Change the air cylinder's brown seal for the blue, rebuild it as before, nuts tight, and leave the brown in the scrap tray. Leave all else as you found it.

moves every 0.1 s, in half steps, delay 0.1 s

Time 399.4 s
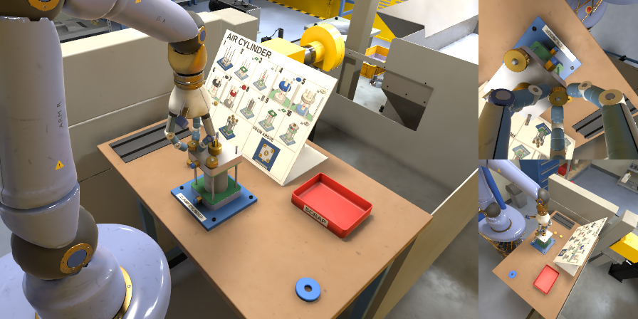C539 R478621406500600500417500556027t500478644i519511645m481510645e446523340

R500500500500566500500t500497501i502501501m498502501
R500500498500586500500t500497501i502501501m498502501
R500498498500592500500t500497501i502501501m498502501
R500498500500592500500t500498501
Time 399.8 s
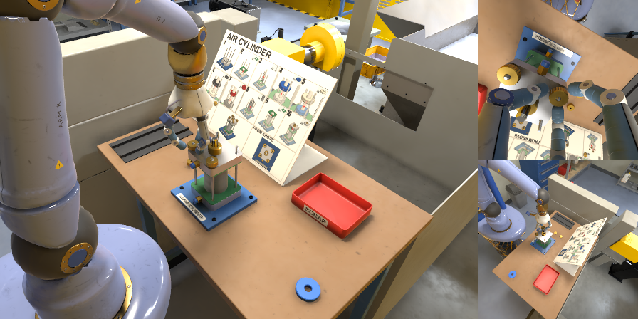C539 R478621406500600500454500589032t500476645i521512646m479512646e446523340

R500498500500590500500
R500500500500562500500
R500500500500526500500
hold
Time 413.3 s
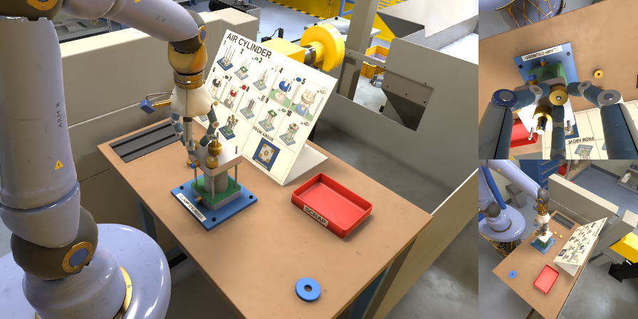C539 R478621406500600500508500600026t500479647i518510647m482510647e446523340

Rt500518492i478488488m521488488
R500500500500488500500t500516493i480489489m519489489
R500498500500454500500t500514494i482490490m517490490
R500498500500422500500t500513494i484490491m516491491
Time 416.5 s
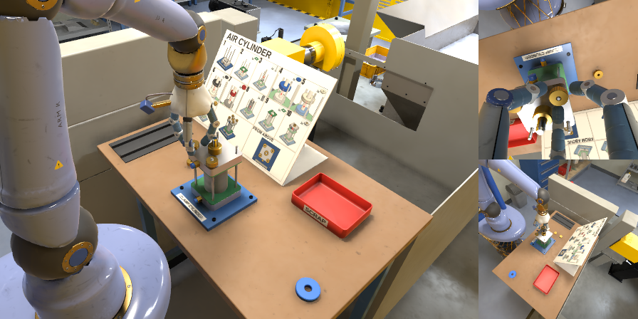C539 R478621406500600500507500600035t500475646i522513647m478512646e446523340

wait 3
R500500500
R500502500
hold
hold
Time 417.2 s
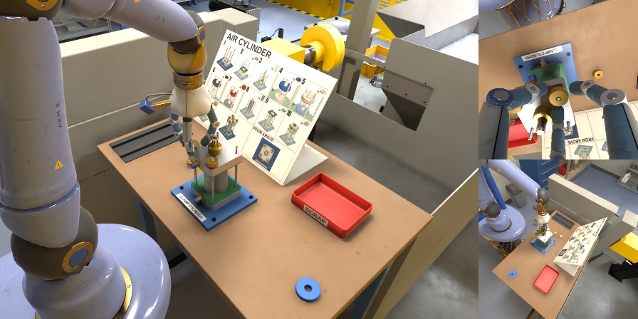C539 R478621406500600500507500600035t500475646i522513647m478512646e446523340

Ri499499500
Rt500504500i496498500m503498500
hold
Rt500504501i496498500m503498501
Rt500503501i497498500m504498501
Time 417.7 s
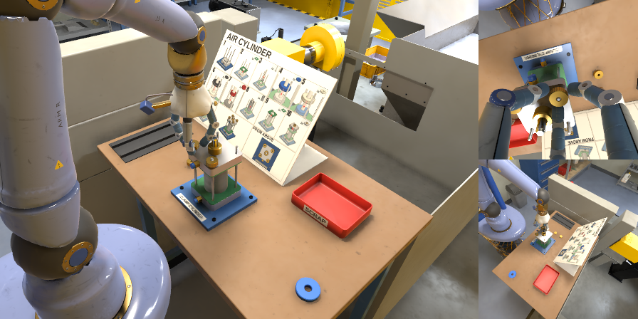C539 R478621406500600500507500600028t500478646i519511647m481511646e446523340

Rt500506498i491495496m508495496
Rt500517492i478487487m522488487
R500498500500474500500t500501500i499499500m501500500
R500498500500436500500t500501500i498498500m502499500
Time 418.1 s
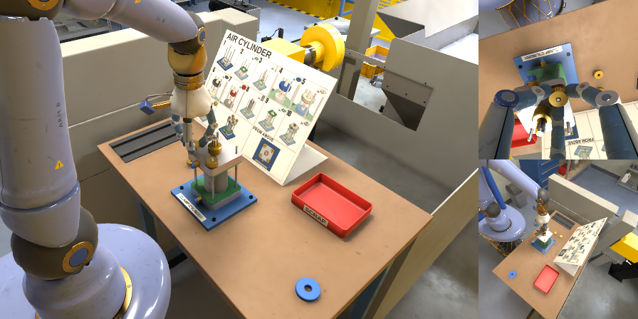C539 R478621406500600500499500600022t500481646i516510646m483509646e446523340

R500498500500412500500t500507497i491494496m510495496
R500500500500404500500t500513494i484490491m517492491
R500498500500408500500t500510495i487491492m515494492
R500498498500412500500t500508496i490493494m511496494
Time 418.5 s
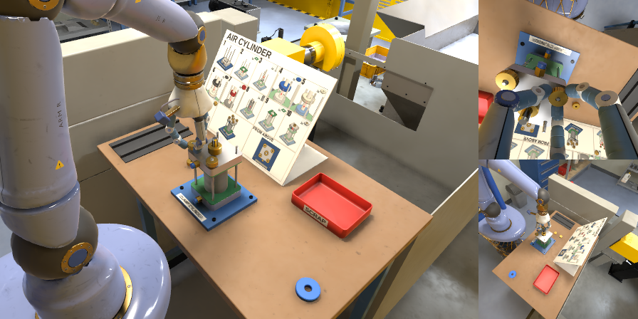C539 R478621406500600500436500577021t500482646i516510646m484508646e446523340

R500498500500438500500t500507497i491493495m511497495
R500498500500474500500m511496495
Rt500510496i487491493m515494493
Rt500511495i486490492
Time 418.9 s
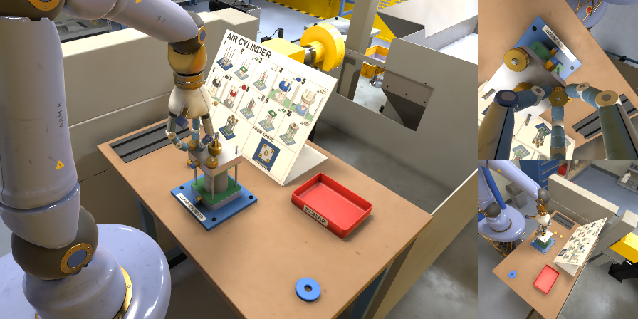C539 R478621406500600500417500556021t500482646i516510646m484508646e446523340

Rt500510496i488491493m514494493
Rt500504498i494496497m506498497
Rt500499500i500501500m499500500
Rt500499500i501501500m499501500
Rt500498500i501501500m499501500
Rt500498500i502501500m499501500
Rt500496500i503501500m497502500
Rt500496500i504502500m496503500
Ri503501500
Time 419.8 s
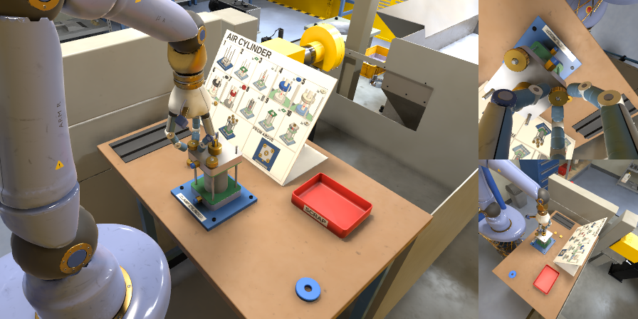C539 R478621406500600500417500556030t500477646i519512646m480510646e446523340

Rt500498500
Ri501500500
R500500498500528500500i501500500
R500500498500566500500
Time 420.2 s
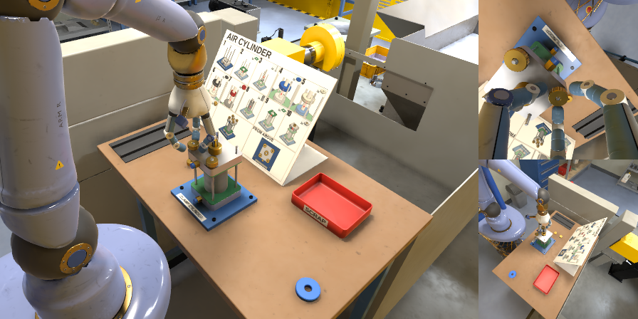C539 R478621406500600500422500563035t500474646i522513647m478512646e446523340

R500500500500586500500
R500500500500592500500
R500498500500594500500
R500498498500590500500
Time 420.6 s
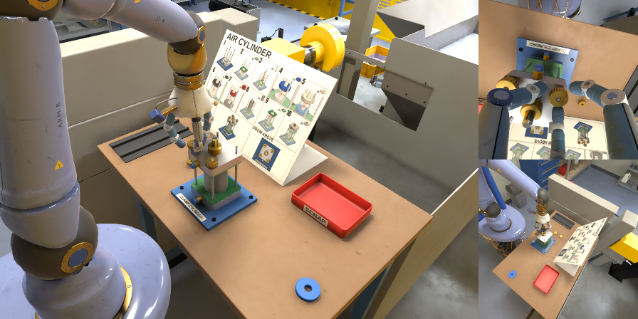C539 R478621406500600500480500598035t500474646i522513647m478512646e446523340

R500500500500562500500
R500500500500524500500
hold
hold
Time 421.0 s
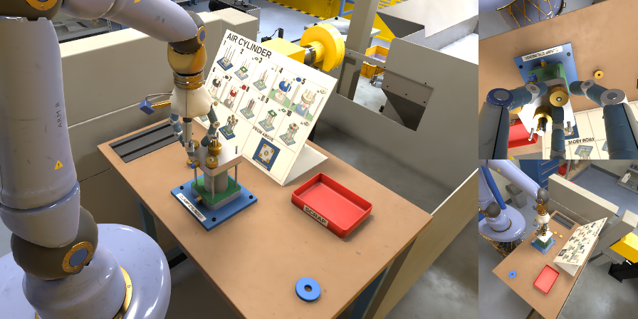C539 R478621406500600500507500600035t500474646i522513647m478512646e445523340

Ri499500500m501500500
Rt500504500i496498500m504498500
hold
Rt500504500i496497500m504498500
Rt500501500i499499500m501500500
Rt500511495i485491492m515492492
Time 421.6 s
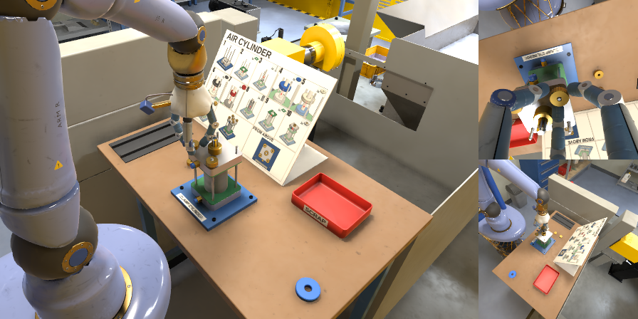C539 R478621406500600500507500600027t500479646i519511647m481511646e445523340

Rt500523488i471483480m529483480
Rt500529482i463479469m536479470
Rt500525485i466481472m534482473
R500498500500474500500t500524485i467482473m533483474
